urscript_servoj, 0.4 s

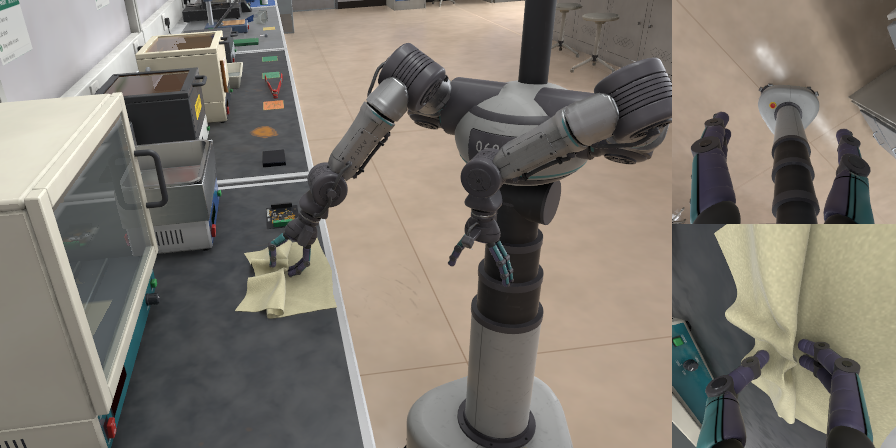R joints 123 -21 -23 100 -128 8 4, 419 -254 22, 39 -34 -85, -60 60 -52, 24, tips 0 -18 96, 8 17 97, -8 17 97. L joints 123 16 52 117 110 54 -6, 271 51 42, 0 0 -100, 0 -100 0, 83, tips 0 50 96, 8 -49 97, -8 -49 97. Torso joints 262. Camera 1039 396 569, -68 -57 -47, -62 78 -6
servoj([2.1544, -0.3618, -0.4003, 1.7430, -2.2372, 0.1423, 0.0680]) # right
rq_move(183) # right
set_thumb([0.000, -0.018, 0.096]) # right
set_index([0.008, 0.017, 0.097]) # right
set_middle([-0.008, 0.017, 0.097]) # right
servoj([2.1410, 0.2823, 0.9109, 2.0504, 1.9207, 0.9377, -0.1050]) # left
rq_move(0) # left
set_thumb([0.000, 0.050, 0.096]) # left
set_index([0.008, -0.049, 0.097]) # left
set_middle([-0.008, -0.049, 0.097]) # left
set_torso([0.262])

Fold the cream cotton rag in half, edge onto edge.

servoj([2.2537, -0.3386, -0.5025, 1.6938, -2.3441, 0.4278, 0.2348]) # right
rq_move(181) # right
set_index([0.008, 0.018, 0.096]) # right
set_middle([-0.008, 0.018, 0.097]) # right
servoj([2.1413, 0.2820, 0.9118, 2.0494, 1.9222, 0.9389, -0.1059]) # left
